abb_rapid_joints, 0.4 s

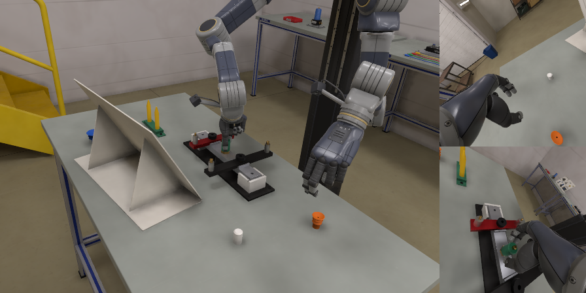R joints -12 56 -84 49 69 -109 -166, 380 -3 86, 0 0 -100, -65 -76 0, 37, tips 15 21 124, 24 73 126, 7 72 125, -10 41 66, -21 39 60. L joints 70 12 -37 109 18 -82 -15, 421 399 195, 0 0 -100, -97 -24 0, 44, tips 15 -17 124, 23 -76 126, 6 -76 125, -10 -40 66, -21 -39 59. Torso joints 770. Base. Camera 962 792 635, -50 -71 -50, -83 55 5
T_ROB_R: MoveAbsJ [-12.5,56.5,-83.6,48.7,69.0,-108.8,-165.6], vmax, fine, tool0;
T_ROB_R: g_MoveTo 36.6;
T_ROB_R: Set_thumb [15.1,21.0,124.2];
T_ROB_R: Set_index [24.2,73.0,125.6];
T_ROB_R: Set_middle [6.6,72.3,125.1];
T_ROB_R: Set_ring [-9.9,40.6,65.8];
T_ROB_R: Set_little [-21.4,38.9,59.8];
T_ROB_L: MoveAbsJ [70.5,11.9,-36.6,108.9,18.2,-82.5,-14.7], vmax, fine, tool0;
T_ROB_L: g_MoveTo 44.0;
T_ROB_L: Set_thumb [15.4,-17.2,124.5];
T_ROB_L: Set_index [23.4,-76.4,125.9];
T_ROB_L: Set_middle [5.8,-76.0,125.0];
T_ROB_L: Set_ring [-10.0,-39.9,65.8];
T_ROB_L: Set_little [-21.1,-39.0,59.2];
Set_torso [770.0];
Set_base [0.0,0.0,0.0];

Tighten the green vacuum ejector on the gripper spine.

T_ROB_R: MoveAbsJ [-13.0,54.2,-77.7,48.3,63.9,-111.0,-166.0], vmax, fine, tool0;
T_ROB_R: g_MoveTo 26.0;
T_ROB_R: Set_thumb [15.1,26.0,124.2];
T_ROB_R: Set_index [24.2,67.0,125.7];
T_ROB_R: Set_middle [6.6,67.3,125.1];
T_ROB_R: Set_ring [-9.9,40.6,65.9];
T_ROB_R: Set_little [-20.6,38.9,59.3];
T_ROB_L: g_MoveTo 44.6;
T_ROB_L: Set_thumb [15.5,-17.8,124.4];
T_ROB_L: Set_index [23.9,-76.8,125.9];
T_ROB_L: Set_middle [5.8,-76.8,125.0];
T_ROB_L: Set_ring [-10.0,-40.0,66.0];
T_ROB_L: Set_little [-21.1,-38.9,58.5];
Set_base [0.0,-0.1,0.0];
